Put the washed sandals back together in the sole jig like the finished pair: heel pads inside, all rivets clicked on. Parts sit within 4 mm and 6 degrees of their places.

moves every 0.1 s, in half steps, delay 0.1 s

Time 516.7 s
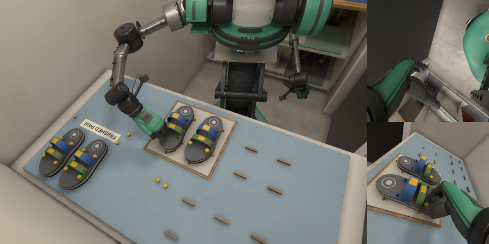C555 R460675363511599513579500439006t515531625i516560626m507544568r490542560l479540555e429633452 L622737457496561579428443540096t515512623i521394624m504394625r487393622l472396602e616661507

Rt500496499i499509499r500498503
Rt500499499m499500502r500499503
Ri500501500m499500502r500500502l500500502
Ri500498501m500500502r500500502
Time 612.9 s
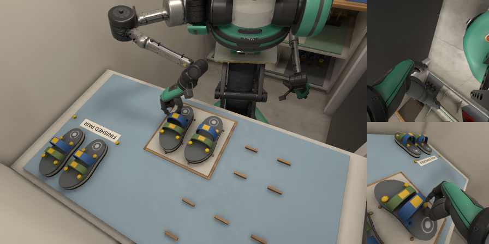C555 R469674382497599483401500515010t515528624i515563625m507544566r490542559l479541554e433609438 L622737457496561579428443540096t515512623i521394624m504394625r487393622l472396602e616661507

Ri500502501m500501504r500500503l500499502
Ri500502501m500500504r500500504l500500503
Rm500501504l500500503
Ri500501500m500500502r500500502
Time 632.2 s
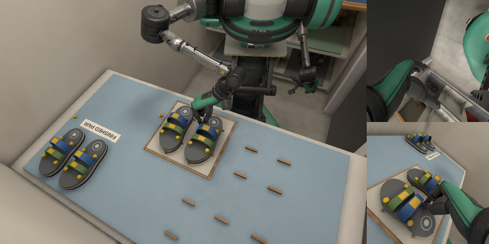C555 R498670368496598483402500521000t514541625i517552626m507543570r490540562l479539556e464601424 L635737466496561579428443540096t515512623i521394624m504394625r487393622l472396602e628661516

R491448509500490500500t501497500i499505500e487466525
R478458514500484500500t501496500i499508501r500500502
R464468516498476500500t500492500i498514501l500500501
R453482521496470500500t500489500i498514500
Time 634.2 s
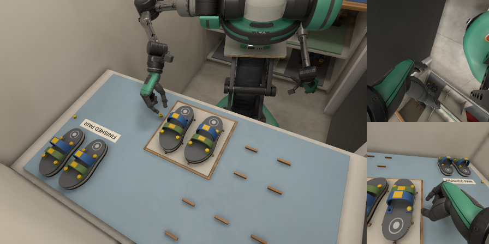C555 R457672388534586462427499432013t515527625i515566626m507543574r490540566l479539560e446632510 L635737466496561579428443540096t515512623i521394624m504394625r487393622l472396602e628661516

R487530509485488490500
R496526503489492491500
R498520502493496493500
R500512502497498496500
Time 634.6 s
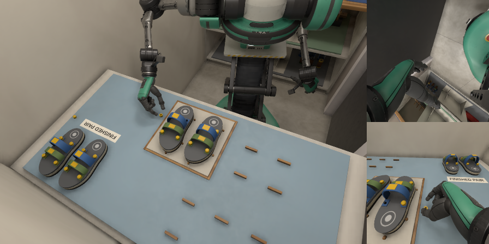C555 R455677390543580458433497426013t515527625i515566626m507543574r490540566l479539560e449633514 L635737466496561579428443540096t515512623i521394624m504394625r487393622l472396602e628661516

hold
hold
hold
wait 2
R502498500
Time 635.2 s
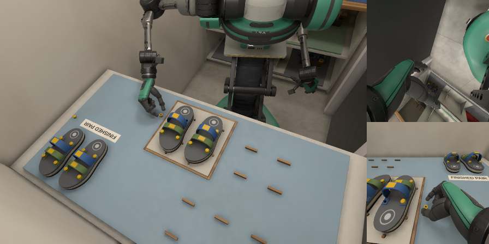C555 R455678390545579457433497425013t515527625i515566626m507543574r490540566l479539560e449633514 L635737466496561579428443540096t515512623i521394624m504394625r487393622l472396602e628661516

hold
R502500498
hold
R500500500
hold
R498504500
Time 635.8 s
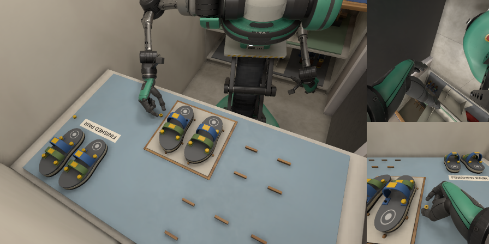C555 R455678390544579457433497425013t515527625i515566626m507543574r490540566l479539560e449633514 L635737466496561579428443540096t515512623i521394624m504394625r487393622l472396602e628661516

R498508498e495488495
R498514498e493484493
R498518500e495486495
R500516502e497490496
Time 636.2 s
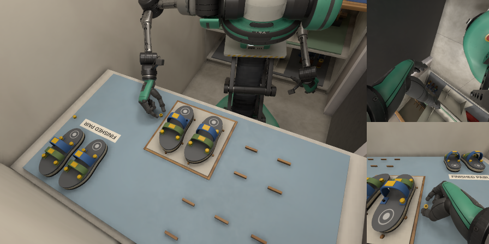C555 R455681390545579457433497425013t515527625i515566626m507543574r490540566l479539560e447631513 L635737466496561579428443540096t515512623i521394624m504394625r487393622l472396602e628661516

R500514502e497490496
R500510500e497492496
R500506500e497490496
hold
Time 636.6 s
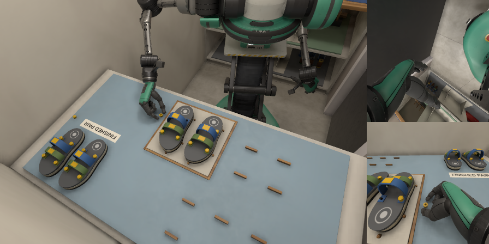C555 R454683390545579457433497425013t516527625i515566626m507543574r490540566l479539560e447628512 L635737466496561579428443540096t515512623i521394624m504394625r487393622l472396602e628661516

hold
Rt499500499
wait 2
R500502498t498500500
R500504496
hold
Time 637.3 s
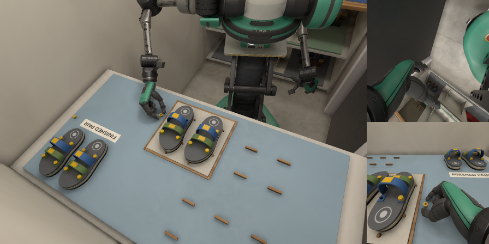C555 R455683390545579457433497425013t516527624i515566626m507543574r490540566l479539560e446628511 L635737466496561579428443540096t515512623i521394624m504394625r487393622l472396602e628661516

hold
Ri500497499
Rt499504501i501494500
Rt499504500i500495500
Rt499505500i500495500
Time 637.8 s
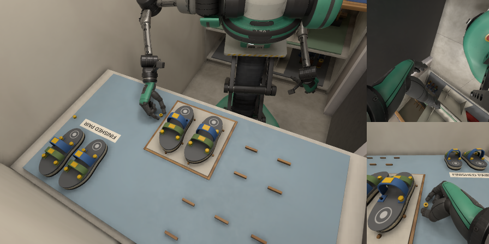C555 R455683389545579457433497425010t516528625i516562626m507543574r490540566l479539560e446628511 L635737466496561579428443540096t515512623i521394624m504394625r487393622l472396602e628661516

Rt498506500i500494500
Rt498505500
Rt498505500i501494500
Rt498504499i501496499
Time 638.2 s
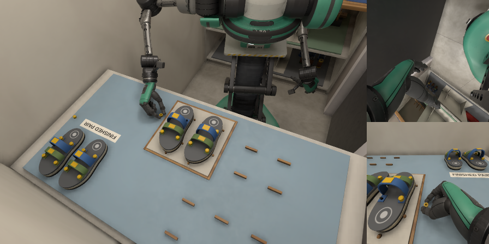C555 R455683389545579457433497425004t517532625i516557626m507543574r490540566l479539560e446628511 L635737466496561579428443540096t515512623i521394624m504394625r487393622l472396602e628661516

Rt498508497i501492497m500500497r500500498l500500498
Rr500500497
Rt498510497i501492497m500500497l501500497
Rm500500497r500500497
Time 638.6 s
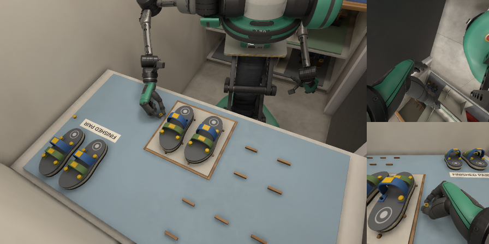C555 R455683389545579457433497425001t517533624i516555625m507543572r491540563l479539558e446628511 L635737466496561579428443540096t515512623i521394624m504394625r487393622l472396602e628661516

Rm500500497r500500497l500500497
Rm500500497
Rm500500497r499500497l500500498
Rt499508498i501494498
Rt499503499i500497499m499500500r500501500
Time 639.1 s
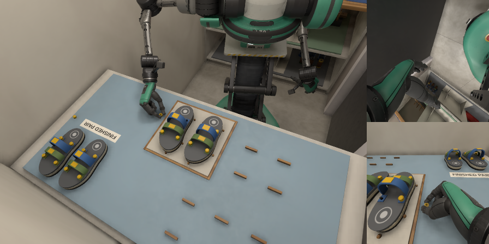C555 R455683389545579457433497425001t517533624i516555625m507544567r490540559l479539554e446628511 L635737466496561579428443540096t515512623i521394624m504394625r487393622l472396602e628661516

R498502500t500499500i500501500m500500502r501500502l500500501
Ri500501500
R498502500t500498500i500502500
Rt500498500i500502500
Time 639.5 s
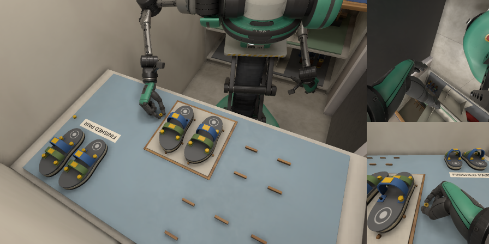C555 R455683389545579457433497425003t518532624i516557625m507544569r491540561l479539555e446628511 L635737466496561579428443540096t515512623i521394624m504394625r487393622l472396602e628661516

Rt499495500i499505500
Rt498493500i499510500m500500502r499500502l500500502
Rt496492500i498512500m500499503r499500503l500500503
Ri499510500m500499503r499501503
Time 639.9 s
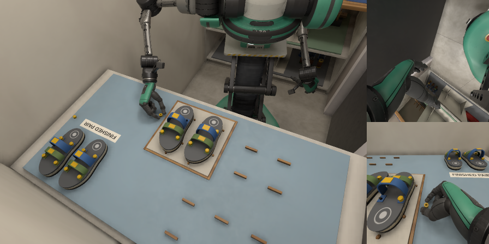C555 R454683389545579457433497425012t518527624i515565625m507543571r490540563l479539557e446628511 L635737466496561579428443540096t515512623i521394624m504394625r487393622l472396602e628661516

Rt496495500i499507500m499500502r500500502l500500502
Rt497500500i500502500m499501502r500500502l500500502
Rt498506499i501494499m500501501r500500501l500500501
R498502502t498509499i501491499m500500497r500500497l501500498
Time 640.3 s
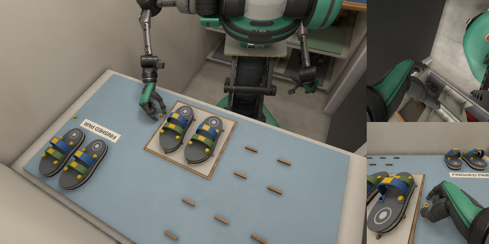C555 R455683389545579457433497425015t517526624i515569625m506543573r490540565l478539559e446628511 L635737466496561579428443540096t515512623i521394624m504394625r487393622l472396602e628661516

R498502504i501492499r500500497
R498502504m500500497r500500497l501501497
Ri500497500m500500497r500500497l500500498
Rt498494501i499504501m500500502r500500502l500500502
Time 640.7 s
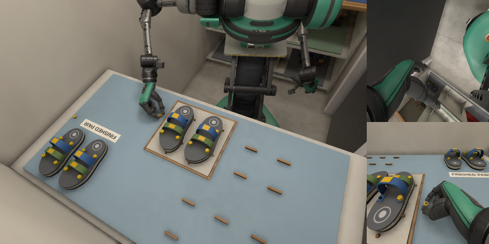C555 R454684390545579457433497425004t517534623i516561624m506543569r490540561l479540556e447628512 L635737466496561579428443540096t515512623i521394624m504394625r487393622l472396602e628661516

Rt497492501m500500502r500500505
Rt497491502i499504501l500500503
Rt496492502m500500502r500500502l500500502
R500502500m500500502
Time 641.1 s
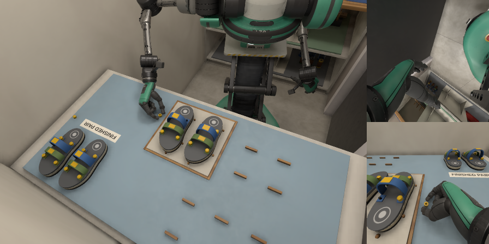C555 R454683390545579457433497426011t516529624i515566626m506543572r490540566l479539559e447628512 L635737466496561579428443540096t515512623i521394624m504394625r487393622l472396602e628661516

R498502498t496494501m500500502
R496502498m500500502
hold
Rt496496500
R500502500t495497500m500501501
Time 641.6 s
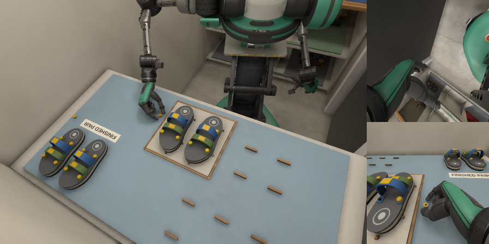C555 R454683389545579457433497426014t516526625i515566626m507543574r490540566l479539560e446628511 L635737466496561579428443540096t515512623i521394624m504394625r487393622l472396602e628661516

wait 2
R500500500503498504500
R500496500507494509500i500501500
R500492498512490514500t495498500
R502490496516488518500
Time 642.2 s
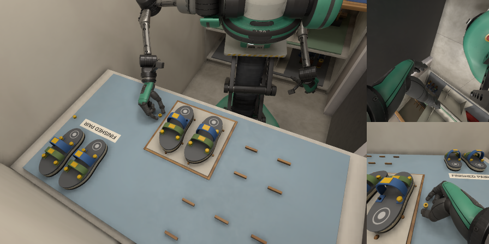C555 R453683390542582461435497424015t514525625i515567626m507544575r490540566l479539560e445626510 L635737466496561579428443540096t515512623i521394624m504394625r487393622l472396602e628661516

R503492494516488520500t500501500
R505494495516488522500t503502500
R504494497516486522500t504503500
R504494498516486522500
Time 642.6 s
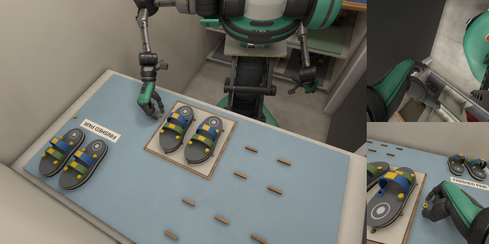C555 R454682389532591475443498418015t513525625i515567626m507544575r490540566l479539560e443624505 L635737466496561579428443540096t515512623i521394624m504394625r487393622l472396602e628661516

R504496498516488522500
R504496497517488522500
R504498497516486522500
R504500497514484522500
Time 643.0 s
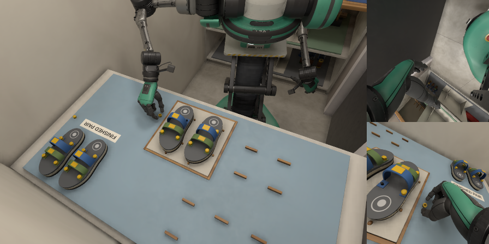C555 R454681389518598489452499413014t515527625i515567626m507544575r490540566l479539560e441622499 L635737466496561579428443540096t515512623i521394624m504394625r487393622l472396602e628661516

R504500498510486517500
R502500498509490513500
R500500498505494509500
hold
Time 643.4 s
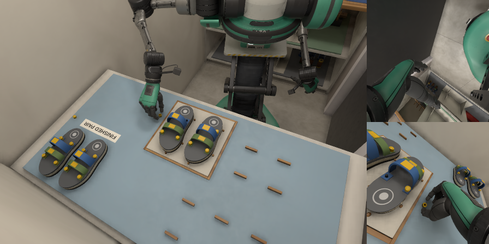C555 R454681389507600497460500408014t515527625i515567626m507544575r490540566l479539560e440621495 L635737466496561579428443540096t515512623i521394624m504394625r487393622l472396602e628661516

R500500500
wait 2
R500504500
R498508502
R498510502
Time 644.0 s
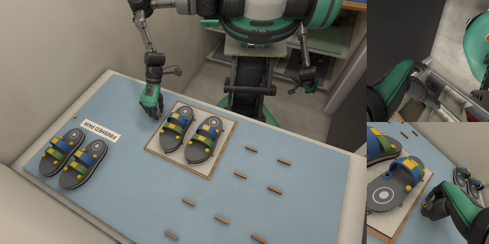C555 R454682389507600498460500408014t515527625i515567626m507544575r490540566l479539560e440621495 L635737466496561579428443540096t515512623i521394624m504394625r487393622l472396602e628661516

R498508502
hold
hold
R500504500
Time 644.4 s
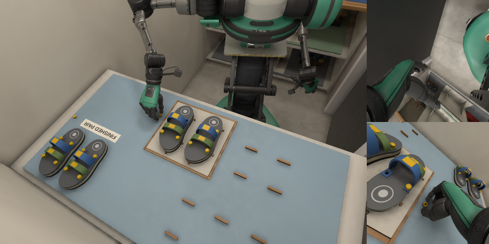C555 R454683389506600497460500408013t515527625i515567625m507544575r490540566l479539560e440621495 L635737466496561579428443540096t515512623i521394624m504394625r487393622l472396602e628661516

R500506500
R500508500
Rt500500499i499500500
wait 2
R500504502496500502500
R502502504491500505500i500501500e504510517
R502502502494500503500t500500501
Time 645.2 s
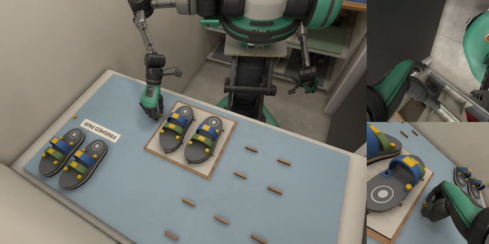C555 R454683389505600494460497408013t515527624i515566625m507544575r490540566l479539560e440622497 L635737466496561579428443540096t515512623i521394624m504394625r487393622l472396602e629661516

R500502500
hold
hold
Rt500503500i500498500
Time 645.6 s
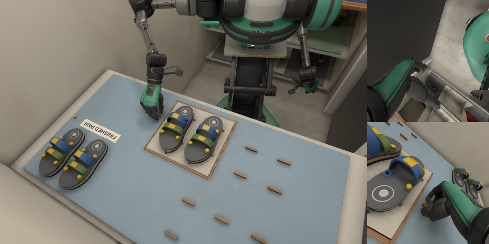C555 R454683389505600493460495408013t515528624i515567625m507544575r490540566l479539560e440622497 L635737466496561579428443540096t515512623i521394624m504394625r487393622l472396602e628661516

Rt500505500i500496500
Rt500505500i500496500
Rt500506500i500496500
Rt500506499i500496500
Rt500506499i501496500
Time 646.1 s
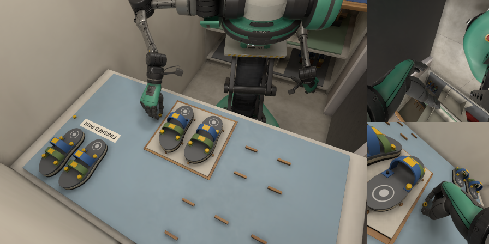C555 R454683389505600493460495408006t515531625i515562625m507544575r490540566l479539560e440622497 L635737466496561579428443540096t515512623i521394624m504394625r487393622l472396602e628661516

Rt500506499i501495500
Rt500500499i500499500
Rt500504498i500496498m500500498r500500499l500500499
Rt501506498i501493497m500500497r500500497l500500497
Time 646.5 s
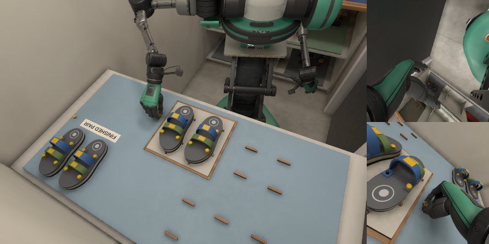C555 R454683389505600493460495408003t515534624i516560626m507544575r490540566l479539560e440622497 L635737466496561579428443540096t515512623i521394624m504394625r487393622l472396602e628661516

Ri501494498m500500497
Rm500500497r500500497l501500497
Rt500506499m500500497r500500497l501501498
Rm500500497l501501498
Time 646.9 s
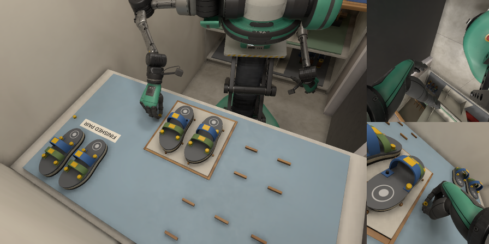C555 R454683389505600493460495408002t515534624i516559625m507544571r490540562l479539556e440622497 L635737466496561579428443540096t515512623i521394624m504394625r487393622l472396602e628661516

Rm500500497r500500497l500500498
hold
R500500500m500500497r500501498l500501498
R500496500
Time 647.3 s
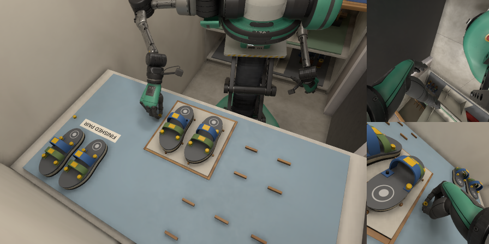C555 R454683389505600493460495408002t515535624i516559625m507544567r490540559l479540553e440622497 L635737466496561579428443540096t515512623i521394624m504394625r487393622l472396602e628661516

R500494500
R498492500t501506498m500500498r499501499
hold
hold
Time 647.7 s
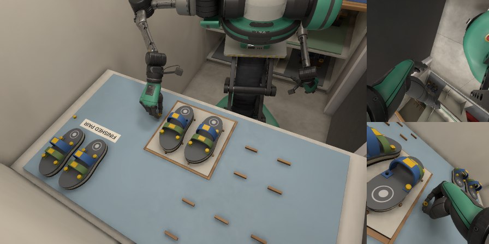C555 R454682389504600493460495408002t515535624i516559625m507544565r490542558l479541553e440622497 L635737466496561579428443540096t515512623i521394624m504394625r487393622l472396602e628661516

hold
hold
R497500508502500504500
R490500515503498506500
R481498522505498511500
